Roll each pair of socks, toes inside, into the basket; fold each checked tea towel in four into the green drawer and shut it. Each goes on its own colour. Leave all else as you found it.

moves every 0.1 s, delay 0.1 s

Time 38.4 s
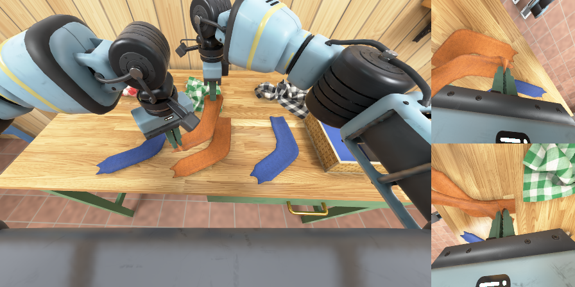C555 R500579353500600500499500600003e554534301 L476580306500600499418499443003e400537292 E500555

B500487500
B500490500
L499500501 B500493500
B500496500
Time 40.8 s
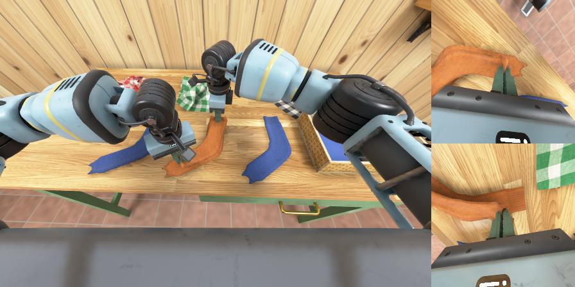C555 R504601348501600500511500599004e565546301 L474600304501600500411501454003e398548291 E500555

R496514504 L496516502
R497512503 L497513502
R497511502 L498511502
R498509501 L499509502
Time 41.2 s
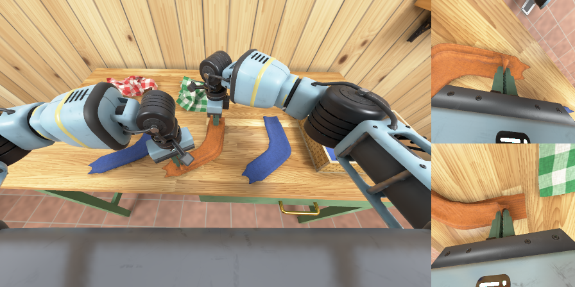C555 R502607350500600500510500599004e562549301 L473607305501600500411501454003e397551289 E500555

R499507500 L499508500
R500504500 L499505500
hold
hold
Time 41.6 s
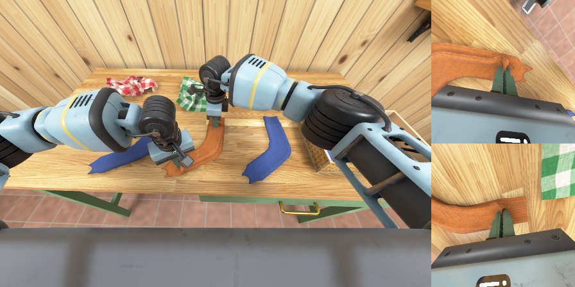C555 R502610350500600500510500599003e561551301 L472609306501600500411501454003e397553289 E500555

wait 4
R501501500 L501501500
R501501501500500500514 L502501499500500501514
R501501502500500500505 L500501499500500501505
R500501502 L498500499500500500507
R500501502500500500497 L496500499
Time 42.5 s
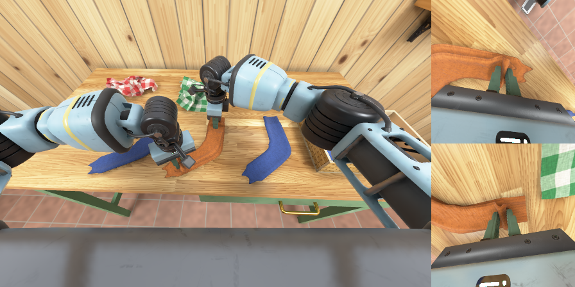C555 R502610350500600500510500599015e561551301 L473610305500600500411500454008e397553289 E500555

R500500503500500500512 L497501498500500500506
R500500504 L497501498
R500500503500500500506 L497500498500500500507
R500500503 L497500498
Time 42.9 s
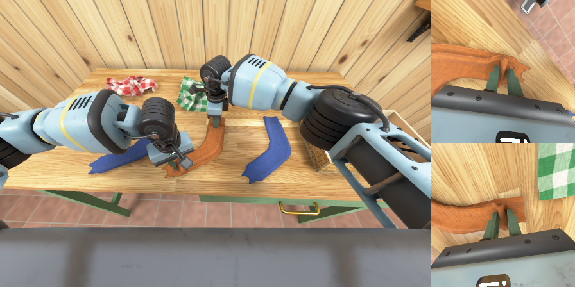C555 R502610352500600500511500599019e560551301 L471610305500600500411500454018e396553288 E500555

R501500504500500500506 L498500498500500500506e498496499
R501500504 L498500498
R500500503500500500507 L498500499500500500506
R500500503 L497501498
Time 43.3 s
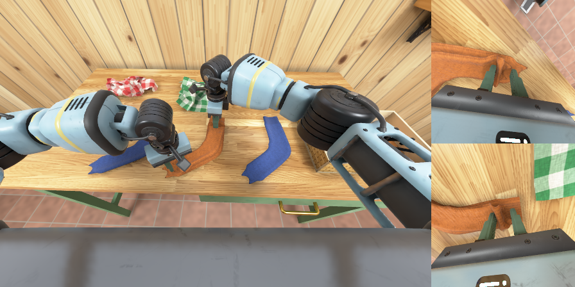C555 R503610353500600500510500599031e559551301 L470610304500600500411500454031e395553288 E500555

R500500503500500500506 L497500498500500500507
R500500503 L497499498
R500500503 L498500498
L499500499
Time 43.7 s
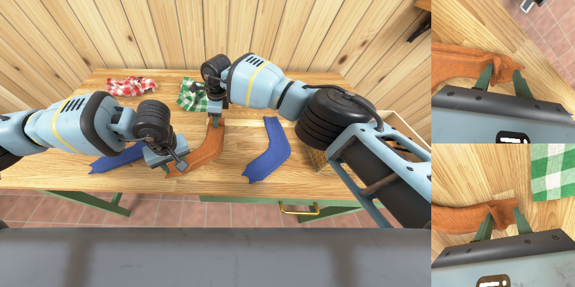C555 R503610354500600500510500599044e557551301 L469610303500600500411500454044e393553287 E500555

R501498501 L499499500
R500488501 L499491500
R499476501 L499483499
R500470500 L500480499
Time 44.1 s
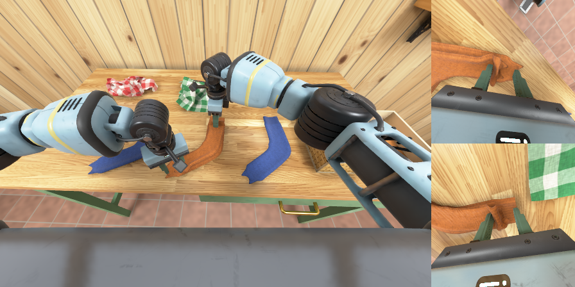C555 R503608355500600500511500599044e557550301 L469609303500600500411500454044e393552287 E500555

R501473499 L500481499
R501484499 L501488499
R500495500
hold
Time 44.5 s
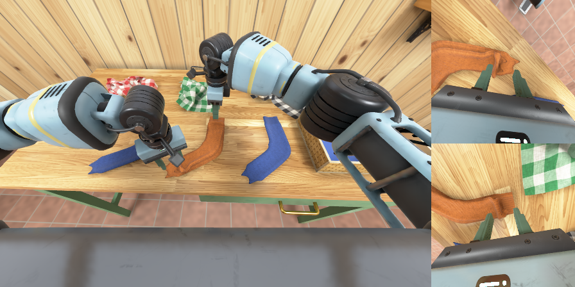C555 R503598355500600500510500599044e558544301 L469601303500600500411500454044e393548287 E500555

hold
L496503500501500498495
L493505499501500497490
L491506498501500497500
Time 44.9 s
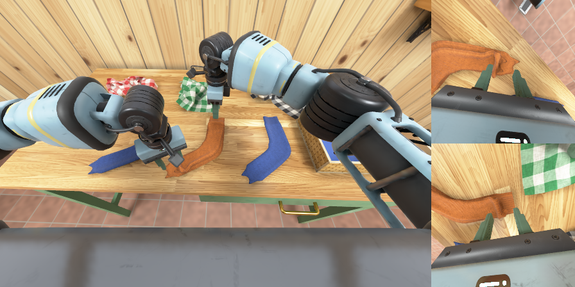C555 R503598355500600500510500599044e557544301 L468602302501600501411501454039e391549286 E500555

L492506498502500497495
L493507499502500496500
L494507500
L495507499501500498500
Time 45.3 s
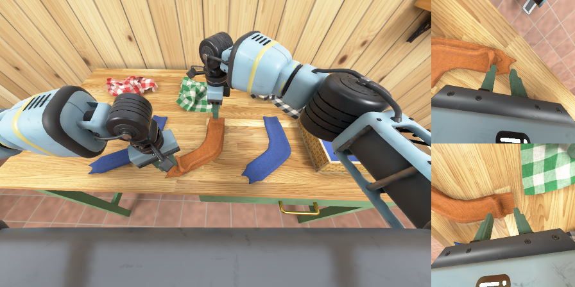C555 R503598355500600500510500599044e558544301 L465604302506600503411507454029e386551282 E500555

L496507499
L497507500
L499506500
L500504500
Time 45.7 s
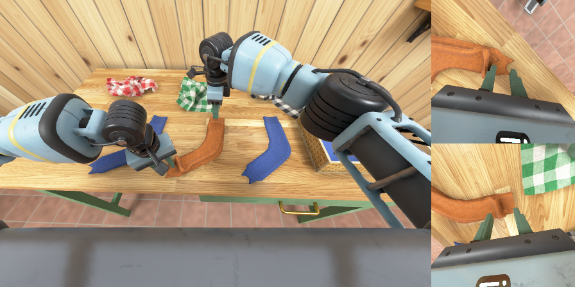C555 R503598355500600500510500599044e558544301 L463608302508600504411509455029e384552279 E500555

hold
hold
hold
L501501500
L501503501
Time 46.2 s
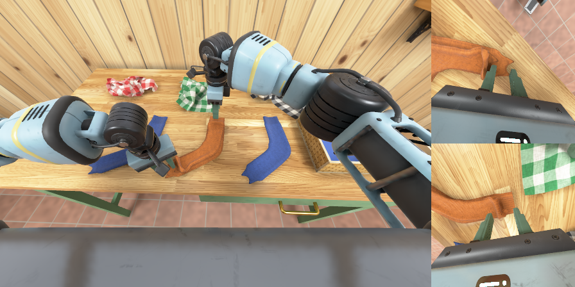C555 R503598355500600500510500599044e558544301 L463609302508600504411509455029e384553279 E500555

L501504501
L500505500
L500505500
L500504500
